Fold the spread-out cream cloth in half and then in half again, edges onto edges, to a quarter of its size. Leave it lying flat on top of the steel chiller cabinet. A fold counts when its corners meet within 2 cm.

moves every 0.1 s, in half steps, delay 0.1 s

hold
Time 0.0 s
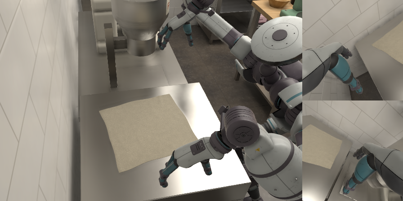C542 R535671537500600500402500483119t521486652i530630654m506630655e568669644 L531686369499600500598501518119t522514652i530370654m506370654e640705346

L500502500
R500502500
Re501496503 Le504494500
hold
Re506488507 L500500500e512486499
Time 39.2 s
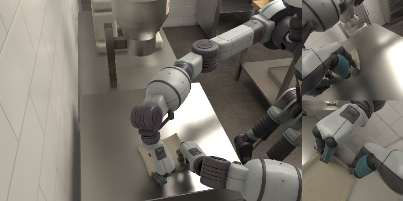C542 R512724394494599514542516410000t521545654i526564655m507560654e562664500 L538723405489597523540526412000t521455653i531438654m506439654e661682348

R499500497t502517493i503489495m499501498 L501500498t503485495i498506497m500501498
R500500496498500499500t500500498i503506499m499516501 L502500496498500499500t501502499i499490500m499488500
R502498495496500498500t500486500i503518500m499521501 L502498495495500498500t501513500i499480500m500482500
R503498493496500498500t499483501i502520500m500517501 L503498493493500497500t501517501i499483501m500478501
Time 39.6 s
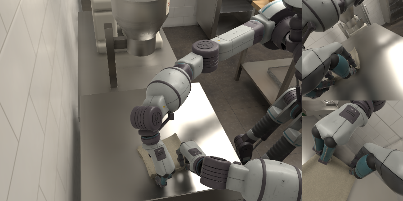C542 R512724393494599513542515410008t522544652i529571654m506573654e562664500 L539723405490597522541524412008t521457652i530429654m506429654e661682348

R504496491496500498500m500513500 L502496490491500496500i499485500m500486500
R506498487495500498500t500495500i501506500m500507500 L503496488491500496500t500505500i500494500m500493500
R506496487493500497500i500501500m500504500 L503494488491500496500t500501500
R506494487493500497500 L505494489492500494500e495484498
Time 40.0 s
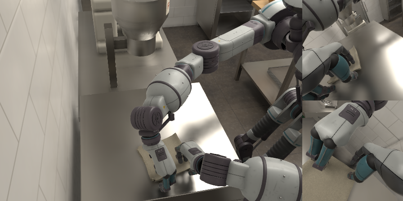C542 R513724391496599510542511410034t521531653i530586655m506586654e562665499 L539723402492598516541518411034t522470653i530415654m506415654e660681348

R503488488495500498500 L505488489489500495500e495484498
R504480491495500498500 L505480489489498495500
R502464496491504496500 L506464492489496495500
R500450504489508495500 L503448493489492495500
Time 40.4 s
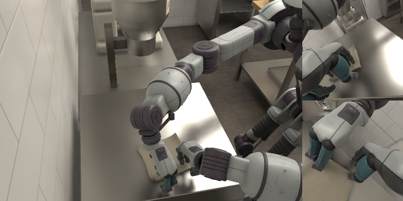C542 R514719388498600505541505409034t522531653i530585655m506586654e561664501 L541719400496600509543510410035t522470653i530415654m506415654e659678348

R497438512487512494500e459474561 L504436495491488496500
R495434515487514494500e461468568 L506434492494486495500
R492436523489518495500e460470574 L513438482497482497500
R489446528491524496500e459476580 L517444472500476500500
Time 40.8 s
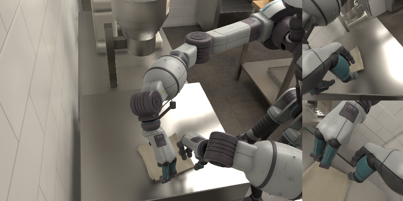C542 R514706391501600497532497405034t522531653i530585655m506586654e554658514 L542706397498600504552504415035t522470653i530415654m506414654e661673347

R483448538492532499500 L520448461503468503500
R479448547492536499500 L523450453505464504500
R476450553495536498500 L524452452505464504500
R477458551495534498500 L526458452505464504500
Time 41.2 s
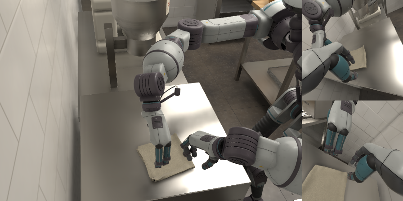C542 R510696400500600492508492401034t522531653i530585655m506586654e546651533 L546695389494600505571508430035t522470653i530415654m506414654e673666345

R479466541496530500500 L521466459503470503500
R484476530496524500500 L516476465503476503500
R491486516498512499500 L506486481
hold
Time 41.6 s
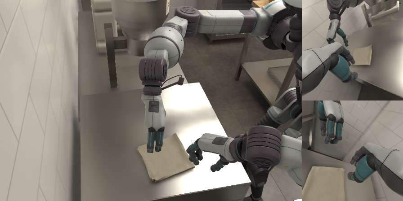C542 R507690406499599490491489401034t522531653i530585655m506586654e544645544 L550690382491599506581511443035t522470653i530415654m506414654e682662344

L498500499500500500500
R498500499500500500500
hold
hold
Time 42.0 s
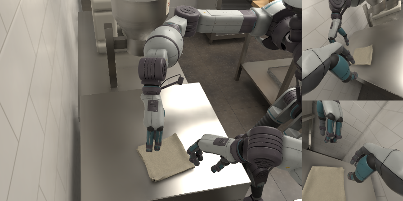C542 R506690406499599490491490401034t522531653i530585655m506586654e544645544 L549690382491599506581511443035t522470653i530415654m506414654e682662344

hold
hold
hold
hold
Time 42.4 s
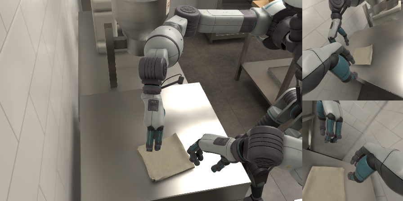C542 R506690406499599490491490401034t522531653i530585655m506586654e544645544 L549690382491599506581511443035t522470653i530415654m506414654e682662344

hold
hold
hold
hold
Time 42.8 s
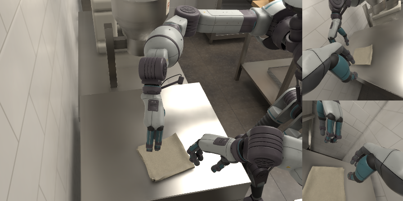C542 R506690406499599490491490401034t522531653i530585655m506586654e544645544 L549690382491599506581511443035t522470653i530415654m506414654e682662344

hold
hold
hold
hold
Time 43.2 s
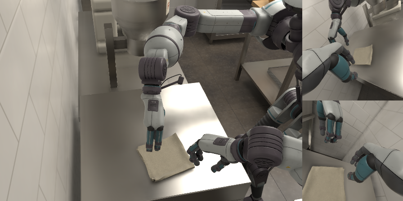C542 R506690406499599490491490401034t522531653i530585655m506586654e544645544 L549690382491599506581511443035t522470653i530415654m506414654e682662344

done
